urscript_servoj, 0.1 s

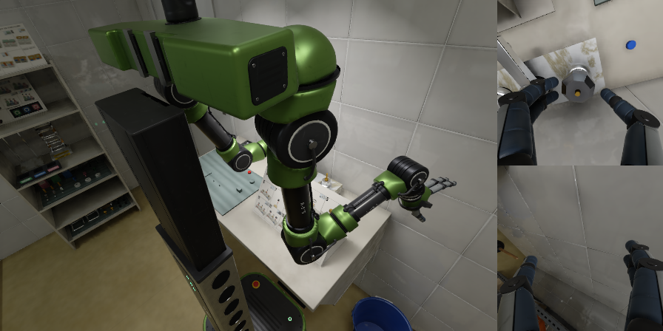R joints 24 -1 120 -6 -99 -5, 539 -436 294, 78 -37 -50, 51 -9 86, 126, tips 0 -75 146, 12 74 147, -12 74 147. L joints -9 18 80 -38 -86 -105, 599 201 147, 1 -1 -100, 40 92 -1, 62, tips 0 40 145, 12 -40 147, -12 -40 147. Torso joints 770. Base. Camera -224 -472 939, 48 63 -61, 73 -67 -12
servoj([0.4118, -0.0242, 2.0992, -0.0998, -1.7250, -0.0931]) # right
rq_move(0) # right
set_thumb([0.000, -0.075, 0.146]) # right
set_index([0.012, 0.074, 0.147]) # right
set_middle([-0.012, 0.074, 0.147]) # right
servoj([-0.1639, 0.3085, 1.3921, -0.6611, -1.5077, -1.8359]) # left
rq_move(129) # left
set_thumb([0.000, 0.040, 0.145]) # left
set_index([0.012, -0.040, 0.147]) # left
set_middle([-0.012, -0.040, 0.147]) # left
set_torso([0.770])
set_base([0.000, 0.000, 0.0000])

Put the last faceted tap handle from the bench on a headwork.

servoj([-0.0869, 0.3065, 1.4642, -0.6544, -1.5301, -1.9293]) # left
rq_move(119) # left
set_thumb([0.000, 0.042, 0.145]) # left
set_index([0.012, -0.042, 0.147]) # left
set_middle([-0.012, -0.042, 0.147]) # left
set_base([0.000, 0.000, 0.0001])
